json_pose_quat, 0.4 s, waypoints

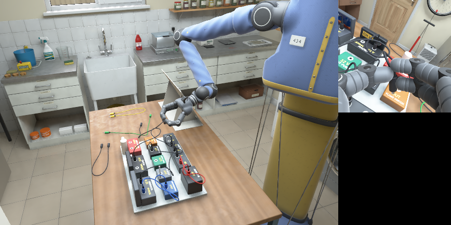R 557 -502 192, 90 -26 -36, -14 -93 34, 0, tips 0 -13 159, 15 3 160, -15 12 160. Base. Camera 1306 315 871, -60 -62 -50, -70 71 -3
{"arm": {"position": [0.557, -0.502, 0.192], "rotation": [0.183, 0.823, 0.036, 0.536], "gripper": 0.000, "thumb": [0.000, -0.013, 0.159], "index": [0.015, 0.003, 0.160], "middle": [-0.015, 0.012, 0.160]}, "base": [0.000, 0.000, 0.000]}

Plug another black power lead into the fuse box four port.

{"arm": {"position": [0.545, -0.483, 0.147], "rotation": [0.117, 0.737, -0.125, 0.654], "thumb": [0.000, 0.000, 0.150], "index": [0.015, -0.006, 0.154], "middle": [-0.015, 0.000, 0.154]}}
